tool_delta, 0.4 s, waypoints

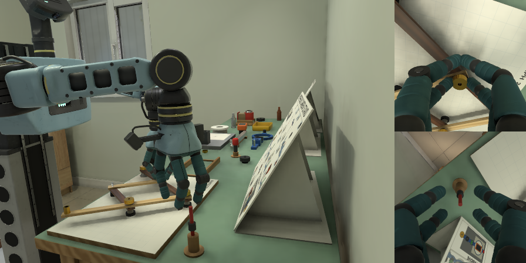R -42 212 484, 0 100 0, -54 0 84, 35, tips 19 -26 131, 19 26 131, -19 26 131, -19 -27 131. L -117 283 803, -1 100 0, 99 1 -13, 0, tips 19 6 130, 19 -5 130, -19 -17 131, -19 16 131. Base. Camera 326, -1 20 98, 100 5 0

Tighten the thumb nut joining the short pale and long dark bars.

R500500500500500500499i500500500m500500500r500500500 L499505500500500542500t500492496i500513493m500514494r500484493 B500500500
